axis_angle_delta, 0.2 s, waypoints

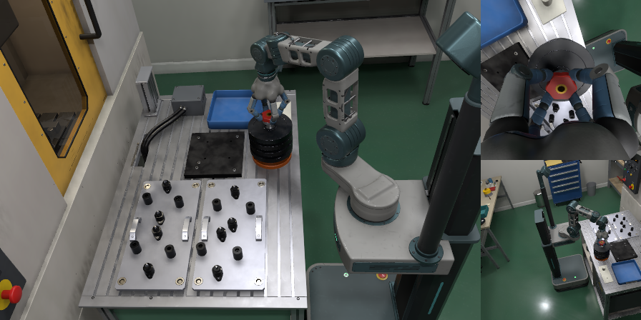R 382 -335 195, 0 0 -100, -36 93 0, 48, tips 0 -32 157, 34 0 157, 0 34 157, -33 0 157. Base. Camera 304 899 1203, 11 -70 -70, -99 -7 -9

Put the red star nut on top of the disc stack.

position: 0.0 0.0 -0.1; gripper: 3.3; thumb: 0.0 1.9 -0.7; index: -3.1 0.0 -1.5; middle: 0.2 -3.0 -1.5; ring: 2.8 0.0 -1.3
base: 0.0 0.0 0.0
